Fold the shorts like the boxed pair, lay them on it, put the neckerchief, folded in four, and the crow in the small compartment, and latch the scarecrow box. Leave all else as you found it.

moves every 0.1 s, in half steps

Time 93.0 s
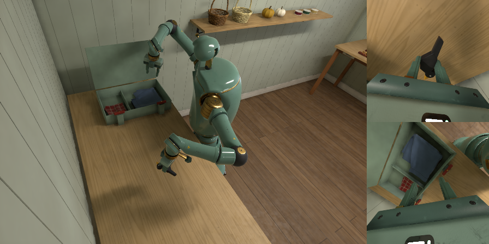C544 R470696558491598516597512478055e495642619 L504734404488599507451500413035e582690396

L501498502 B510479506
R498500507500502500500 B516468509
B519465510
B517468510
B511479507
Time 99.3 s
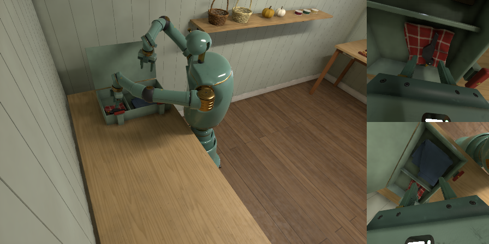C544 R459696571491598516597512481055e483642632 L409754541482598497543505410052e473689494

L541416461496528493500
L549426446495534491500
L554446434497538490500
L559470422497542490500
L560488414497544490500
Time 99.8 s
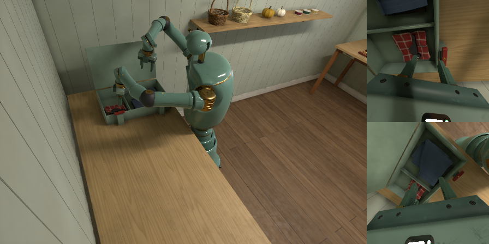C544 R459696571491598516597512481055e483642632 L422735525487599498511500401052e475679470

L562494411497546488500
L562498407497546488508
L564502404499546490500
L563502402499546490500
L564502404497546488500
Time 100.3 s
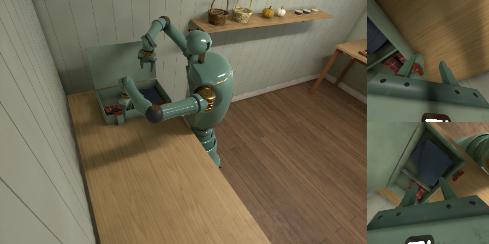C544 R459696571491598516597512481055e483642632 L439735500494600501469499405060e486681443

L553502418497540490500
L541500440498528492500
L525500466498516494500
L511500486499508496500
hold
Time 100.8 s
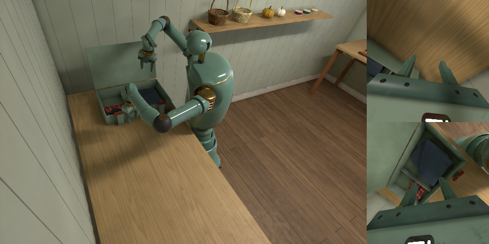C544 R459696571491598516597512481055e483642632 L448735487499600501449500414060e495683432

hold
hold
R502494499 L502496499
R502482501e510478499 L502484501e504476501
R504468501e516458497 L502466501501500502500e507456504
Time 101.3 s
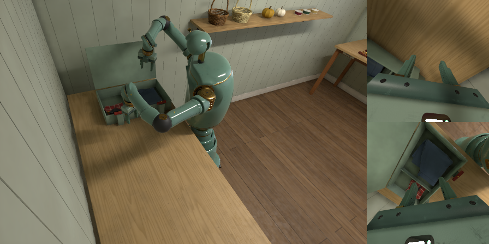C544 R459696571491598516597512481055e484640632 L448734487500600500448500414060e495681433

R506454500e520448496 L502452501e510446507
R504446501501500502500e519446494 L504446499e510444507
R500444500e517448495 L502446499e509444508
R500452500e513454496 L500452500e509450508
R500458500e512458497 L500458500e507454508
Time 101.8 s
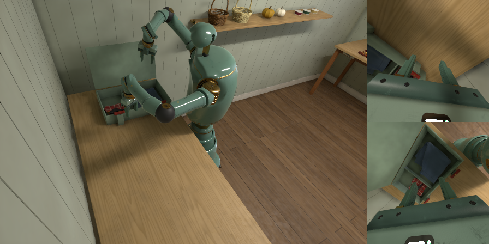C544 R460682571490598516597513481055e488626631 L448721487499600501448500414060e498666434

R500462500e510460497 L500462500e506458507
R500460500e510460497 L500460500e506458507
R500460500e510460497 L500460500e506458507
R500462500e508462498 L500462500e504460507
R500472500499500498500e504466499 L500472500e504464507
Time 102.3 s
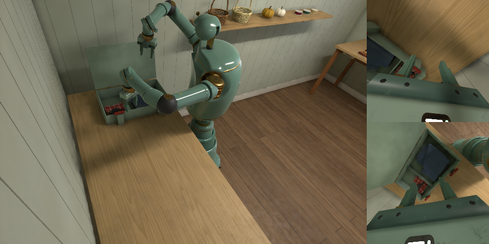C544 R459672571490598516597513481055e491615630 L448710487499600501448500414060e500655436

R500486500e500478500 L500486500e502478506
hold
R498500501
L500498500500500500500
hold
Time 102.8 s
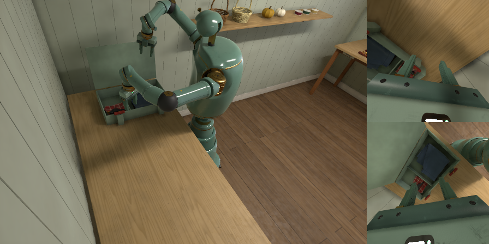C544 R459669571491598516597512481055e491612629 L447708487499600501448500414060e500652437

L502498501
R492498509494496502500
R477496521488488503500
R456494542481478506500
R436490560473468508500
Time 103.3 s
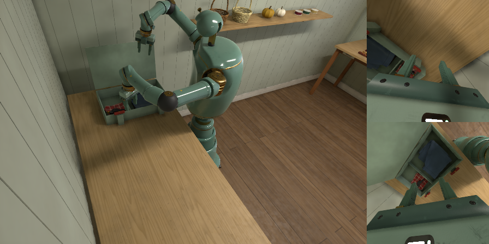C544 R456669574489599510598513487055e490617637 L447708487499600501448500414060e500652437

R425490570467464510500
R423490570467462510500
R424488568467462510500
R426488569468464511500
R430494575472466510500
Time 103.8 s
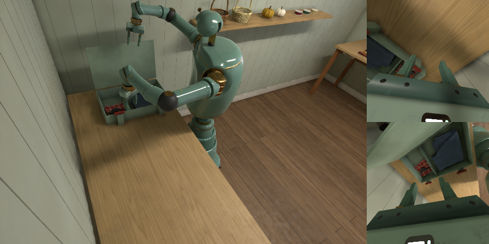C544 R435666592484595475597520515055e492637656 L447708487499600501448500414060e500652437

R433500578475470507500
R436506579479474506500
R438512579485480504500
R442520579488484503500
R446524578492486502500
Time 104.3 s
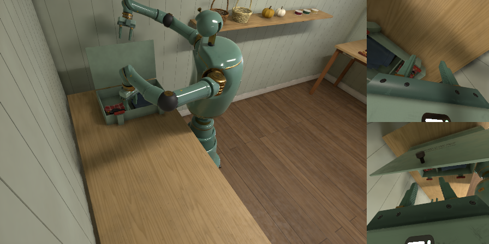C544 R416669616489587452589531534055e489645655 L447708487499600500448500414060e500652437

R456532557494490502500
R469544528498494501500e469526459
R479542506
R488534493
R495518491501500502500
